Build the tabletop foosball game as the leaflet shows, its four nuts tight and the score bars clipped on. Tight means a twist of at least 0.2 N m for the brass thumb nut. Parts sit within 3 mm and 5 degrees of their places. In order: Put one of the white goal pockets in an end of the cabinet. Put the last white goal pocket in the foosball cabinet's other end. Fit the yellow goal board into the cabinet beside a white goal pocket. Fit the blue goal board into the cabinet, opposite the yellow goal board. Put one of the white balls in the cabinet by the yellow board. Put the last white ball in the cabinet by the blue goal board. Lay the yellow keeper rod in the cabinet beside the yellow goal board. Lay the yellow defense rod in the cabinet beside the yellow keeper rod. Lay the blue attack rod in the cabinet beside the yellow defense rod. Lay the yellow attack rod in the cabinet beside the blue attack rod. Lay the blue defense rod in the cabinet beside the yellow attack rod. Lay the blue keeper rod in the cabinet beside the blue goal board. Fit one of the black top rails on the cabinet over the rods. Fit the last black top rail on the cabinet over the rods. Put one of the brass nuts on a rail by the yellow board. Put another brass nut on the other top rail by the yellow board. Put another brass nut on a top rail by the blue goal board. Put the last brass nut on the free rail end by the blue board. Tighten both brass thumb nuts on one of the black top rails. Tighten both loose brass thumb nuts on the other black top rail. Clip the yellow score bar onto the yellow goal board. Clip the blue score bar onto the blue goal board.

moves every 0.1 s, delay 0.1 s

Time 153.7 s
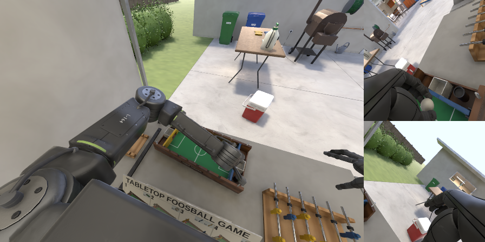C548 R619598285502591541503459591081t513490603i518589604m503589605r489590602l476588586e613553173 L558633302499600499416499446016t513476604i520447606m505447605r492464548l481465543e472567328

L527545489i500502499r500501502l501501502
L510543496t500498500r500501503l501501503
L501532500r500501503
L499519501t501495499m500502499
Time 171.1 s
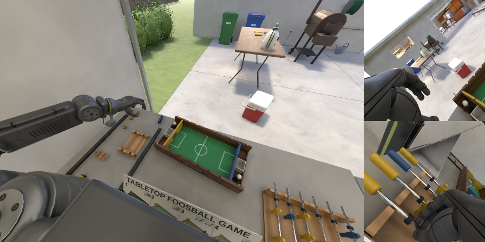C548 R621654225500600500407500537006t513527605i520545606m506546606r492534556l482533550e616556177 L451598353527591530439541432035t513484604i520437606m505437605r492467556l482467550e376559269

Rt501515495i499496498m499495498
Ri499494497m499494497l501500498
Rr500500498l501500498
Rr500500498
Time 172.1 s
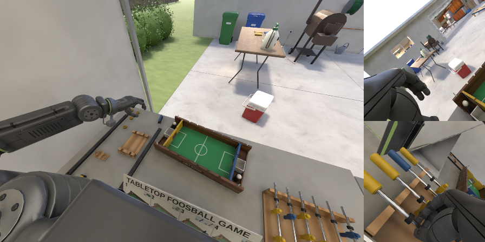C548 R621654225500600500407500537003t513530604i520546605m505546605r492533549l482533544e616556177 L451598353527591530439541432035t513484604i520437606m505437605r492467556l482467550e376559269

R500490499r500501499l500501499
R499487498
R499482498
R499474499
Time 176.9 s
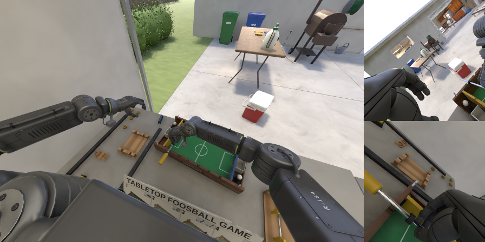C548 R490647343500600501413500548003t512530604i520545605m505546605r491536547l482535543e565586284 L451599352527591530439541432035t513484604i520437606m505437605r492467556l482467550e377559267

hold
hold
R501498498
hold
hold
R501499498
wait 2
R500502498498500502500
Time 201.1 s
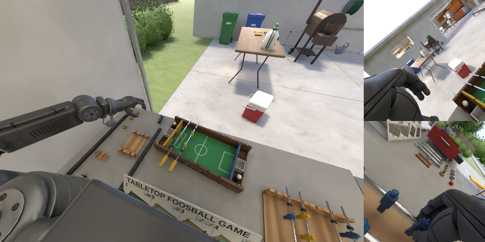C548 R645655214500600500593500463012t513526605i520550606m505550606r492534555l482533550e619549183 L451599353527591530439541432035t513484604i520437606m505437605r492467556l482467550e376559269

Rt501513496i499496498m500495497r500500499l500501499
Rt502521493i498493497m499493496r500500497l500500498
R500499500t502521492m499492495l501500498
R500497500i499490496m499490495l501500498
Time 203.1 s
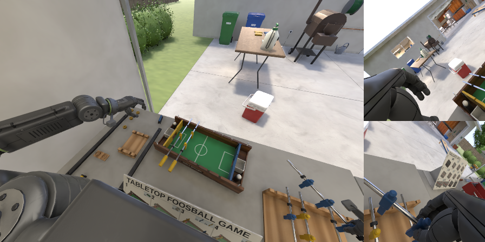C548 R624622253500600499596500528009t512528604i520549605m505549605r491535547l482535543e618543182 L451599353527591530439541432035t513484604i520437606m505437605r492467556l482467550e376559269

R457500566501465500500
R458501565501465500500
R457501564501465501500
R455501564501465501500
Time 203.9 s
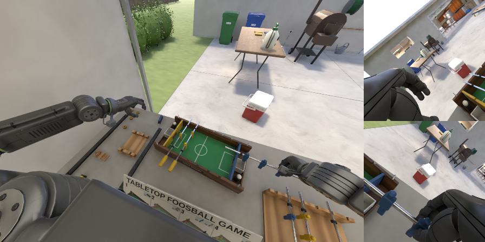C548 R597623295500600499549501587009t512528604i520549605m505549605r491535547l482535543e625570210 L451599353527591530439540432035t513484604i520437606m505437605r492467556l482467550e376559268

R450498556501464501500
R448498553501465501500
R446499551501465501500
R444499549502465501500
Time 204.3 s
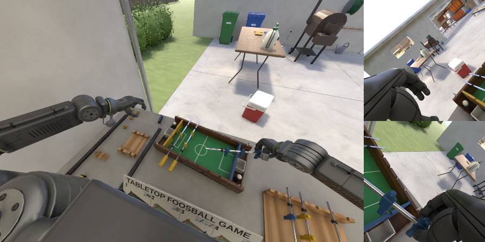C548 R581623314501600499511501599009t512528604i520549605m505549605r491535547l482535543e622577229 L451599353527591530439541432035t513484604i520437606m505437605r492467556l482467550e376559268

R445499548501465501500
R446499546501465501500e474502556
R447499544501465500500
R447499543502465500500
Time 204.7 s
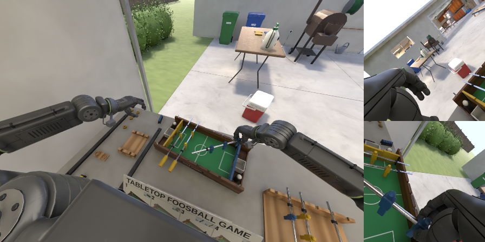C548 R564623329500600499473501596009t512528604i520549605m505549605r491535547l482535543e615580247 L451599352527591530439541432035t513484604i520437606m505437605r492467556l482467550e376559268

R446499543501465500500
R447500544501465501500
R449505544501465501500
R451519542501467501500
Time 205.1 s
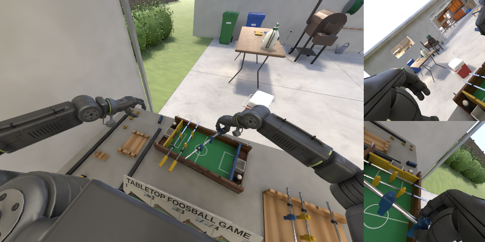C548 R547623344501600499438501578009t512528604i520549605m505549605r491535547l482535543e603580265 L451599352527591530439541432035t513484604i520437606m505437605r492467556l482467550e376559268

R455534537501471501500
R467549525501479501500
R480557513502488500500
R492554504502495500500
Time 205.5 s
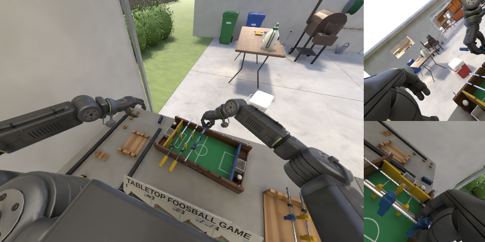C548 R534630356500600499417501555009t512528604i520549605m505549605r491535547l482535543e583582279 L451599352527591530439540432035t513484604i520437606m505437605r492467556l482467550e377559267

R498544499
R501527498t503519493i498490496m500491496r500501499
hold
hold
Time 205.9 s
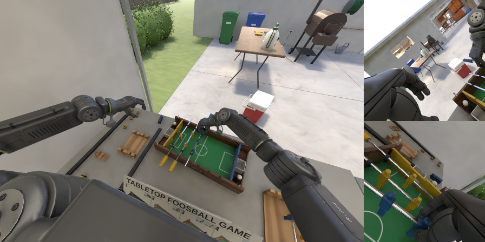C548 R531647358500600500413500549009t513528604i520549605m505549605r492535547l482535543e575589279 L451599352527591530439541432035t513484604i520437606m505437605r492467556l482467550e377559267

hold
R500500498
hold
hold
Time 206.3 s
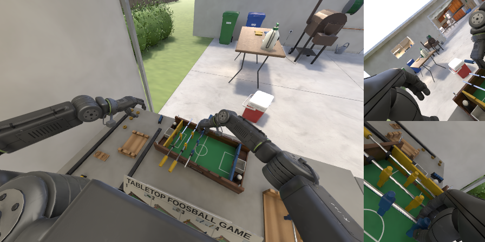C548 R531649358500600501413500549009t513528604i520549605m506549605r492536547l482535543e574589279 L451599352527591530439541432035t513484604i520437606m505437605r492467556l482467550e377559267

hold
R501498498
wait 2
R501499498
hold
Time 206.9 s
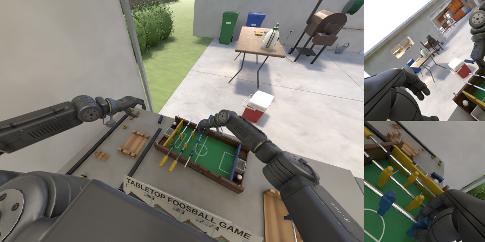C548 R531648358500600501413500549009t513528604i520549605m506549605r492536547l482535543e575589279 L451599352527591530439541432035t513484604i520437606m505437605r492467556l482467550e377559267

hold
R500496498498499501500
R501495499497499502500
R501497500495499502500
R502501501494500503500
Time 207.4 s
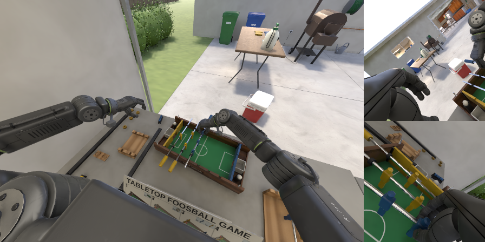C548 R531648358499600498413500549009t513528604i520549605m506549605r492536547l482535543e574589279 L451599352527591530439541432035t513484604i520437606m505437605r492467556l482467550e377559267

R501503500
hold
hold
hold
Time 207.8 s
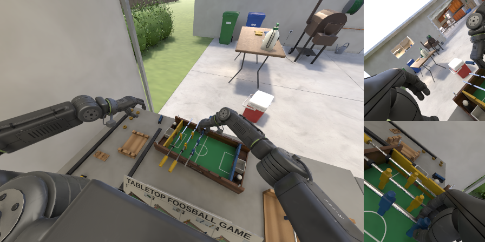C548 R531649358497600494413500549009t513528604i520549605m506549605r492536547l482535543e570588281 L451599352527591530439541432035t513484604i520437606m505437605r492467556l482467550e377559267

hold
R501500499
R501502499
R500504499
R500505499
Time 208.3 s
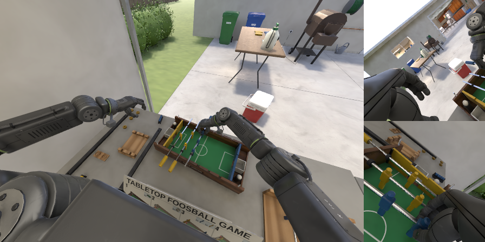C548 R531649358497600494413500549009t513528604i520549605m506549605r492536547l482535543e570588281 L451599352527591530439541432035t513484604i520437606m505437605r492467556l482467550e377559267

R500506499
R501506498
R501507498499500501500
R501507498
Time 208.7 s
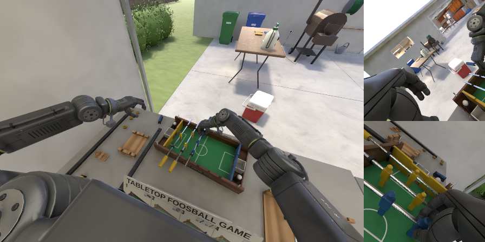C548 R531651358497600494413500549009t513528604i520549605m506549605r492536547l482535543e568588282 L451599352527591530439541432035t513484604i520437606m505437605r492467556l482467550e377559267

R500507498e489496506
R499506499e490495505
hold
R501501498
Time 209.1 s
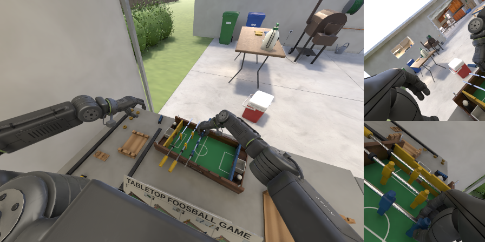C548 R531654358496600493413500549009t513528604i520549605m506549605r492536547l482535543e565588283 L451599352527591530439541432035t513484604i520437606m505437605r492467556l482467550e377559267

hold
hold
hold
hold
Rt501510497i499495498m499495498
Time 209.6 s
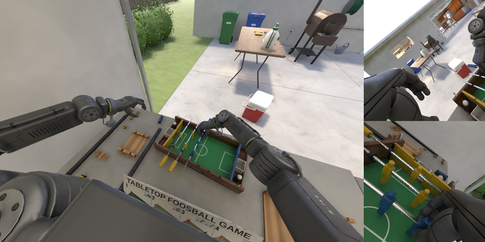C548 R531654358496600493413500549009t513528604i520549605m506549605r492536547l482535543e565587283 L451599352527591530439541432035t513484604i520437606m505437605r492467556l482467550e377559268

Rt501500500i500499500m500499500
R501499499t500499500i500501500m500501500
R501498499t500498500i500502500m500502500
R501494499t500498500i500502500m500502500e503495502
R500489498t500498500i500503500m500503500
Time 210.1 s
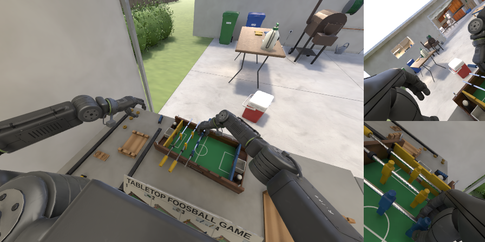C548 R531654358496600492413500549013t513525605i520551605m506551605r492536547l482535543e565587283 L451599352527591530439541432035t513484604i520437606m505437605r492467556l482467550e377559267

R500479497501500499500t500493500i500508500m500509500r500499503l500500501
R502470494502500499500i500508500l500498504
R511457482503499499500m499506500r500498506l500499503
R522452465503499499500t499498500
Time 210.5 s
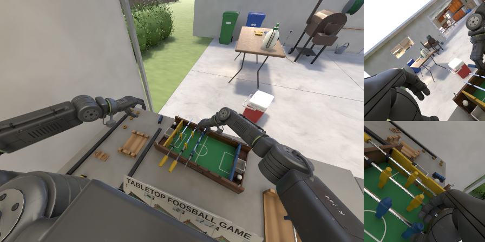C548 R531648358497600494413500549027t513519605i520559605m506559605r492535549l482534545e571585282 L451599352527591530439541432035t513484604i520437606m505437605r492467556l482467550e377559267

R535464443503499499500r500500503l500500501
R545482427501498500500r500500502l500500502
R550494418500498500500r500500502
R551497415
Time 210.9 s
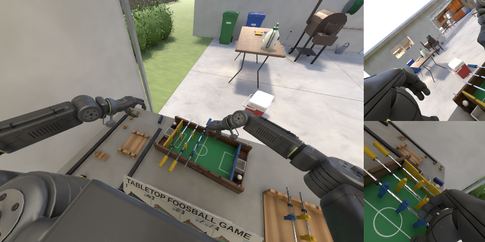C548 R542637341499600498412500548030t512518605i520560605m505560605r492534554l481533548e595582271 L451599352527591530439541432035t513484604i520437606m505437605r492467556l482467550e377559267

R550498415500498500500l501499502e557491425
R549500415r500500501e549487421
R549501416499497500500l501500501e540483421
R549501417499497500500l500500501e532480418
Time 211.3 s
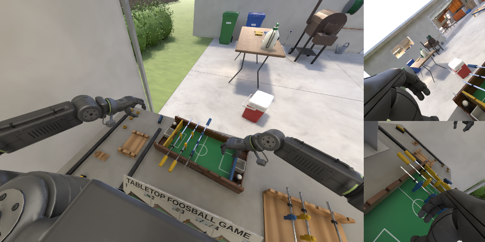C548 R558637314499600499411500546030t512518605i520560605m505560605r492534555l482533550e615580247 L451599352527591530439541432035t513484604i520437606m505437605r492467556l482467550e376559268

R550501415e525473415
R550500413499498500500
R550500411499498500500
R549500411500498500500
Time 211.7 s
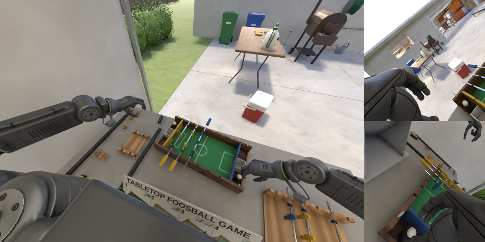C548 R574637287499600499410500544030t512518605i520560605m505560605r492534556l482533550e624572219 L451599353527591530439541432035t513484604i520437606m505437605r492467556l482467550e376559268

R551501413500498500500
R552502416500497500500
R552503418
R550504420
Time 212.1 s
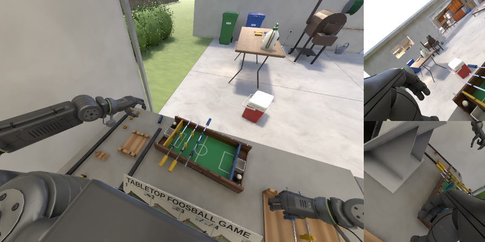C548 R590637260499600500409499542030t512518605i520560605m505560605r492534556l482533550e623557193 L451598353527591530439541432035t513484604i520437606m505437605r492467556l482467550e376559268

R545504427500498499500
R540503436e481475468
R531502449
R523502461
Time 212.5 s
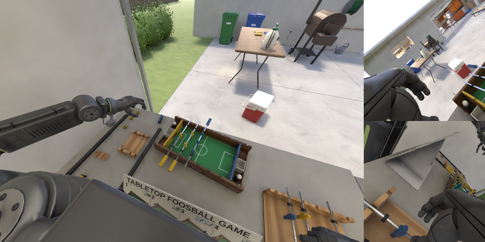C548 R604638237500600501409499540030t512518605i520560605m505560605r492534556l482533550e617544179 L451598353527591530439541432035t513484604i520437606m505437605r492467556l482467550e376559269

R514502475
hold
hold
hold
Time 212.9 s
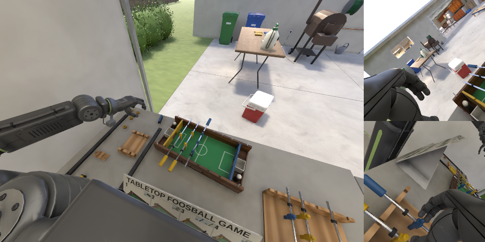C548 R608639229500600501408500540030t512518605i520560605m505560605r492534556l482533550e614542175 L451598353527591530439541432035t513484604i520437606m505437605r492467556l482467550e376559269

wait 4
R499500501
hold
hold
hold
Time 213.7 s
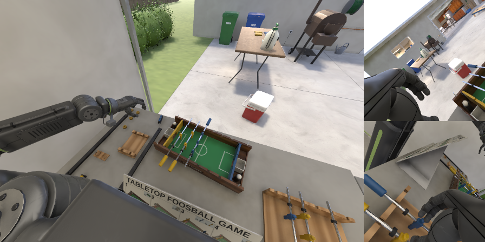C548 R608639229500600500408500540030t512518605i520560605m505560605r492534556l482533550e614542175 L451598353527591530439541432035t513484604i520437606m505437605r492467556l482467550e376559269

hold
R502511499500499500500
R504522499500498500500
R505532498500497500500
R505535498
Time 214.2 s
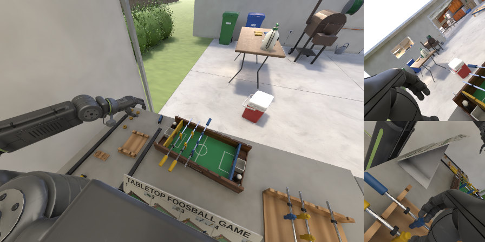C548 R609642229500600500408500539030t512518605i520560605m505560605r492534556l482533550e615544176 L451598353527591530439541432035t513484604i520437606m505437605r492467556l482467550e377559269

R503533498
R501527499
R499517499
hold
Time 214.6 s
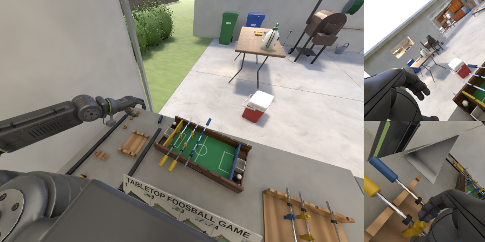C548 R610653229499600500407499537030t512518605i520560605m505560605r492534556l482533550e618550182 L451598353527591530439541432035t513484604i520437606m505437605r492467556l482467550e376559268

hold
hold
hold
Rt500506500i500495500m500495500
hold
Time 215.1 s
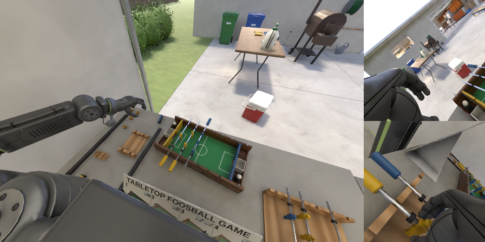C548 R610655229500600500407500537030t512518605i520560605m505560605r492534556l482533550e619551183 L451598353527591530439541432035t513484604i520437606m505437605r492467556l482467550e376559269

Rt500506500i500495500m500494500
Rt500505500i500494500m500494500
Rt500504500i500495500m500494500
Rt500505500i500494500m500494500
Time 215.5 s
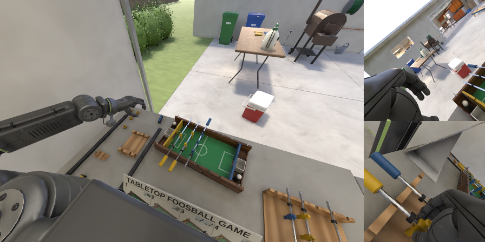C548 R610655229500600500407500537015t512525605i520553606m505553606r492534556l482533550e619551183 L451598353527591530439541432035t513484604i520437606m505437605r492467556l482467550e376559269

Rt500505500i500494500m500494500
Rt500502499i499499499m500498499
Rt501509497i499496498m500496497r500500499l500500499
Rt502517494i498493497m499493496r500500497l501500498
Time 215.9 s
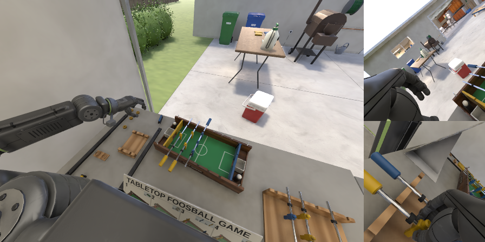C548 R610655229500600500407500537011t512526605i520550606m505550606r492534556l482533550e619551183 L451598353527591530439541432035t513484604i520437606m505437605r492467556l482467550e376559268

Rt502521492i498491497m499490495
Rl501500498
R500498500i498490497r500500498l501500498
R500496500r500500498
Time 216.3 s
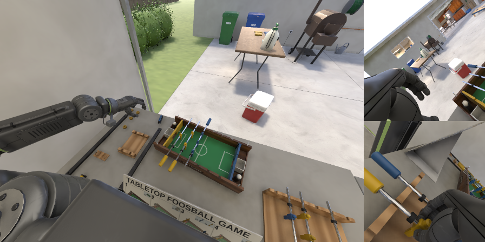C548 R610655229500600500407500537009t512528604i520550605m505550605r492534553l483533548e619551183 L451598353527591530439541432035t513484604i520437606m505437605r492467556l482467550e376559269

R500488500i499490496r500500498l500500498
R500476500
R499460500r500500498l500500498
R499444501
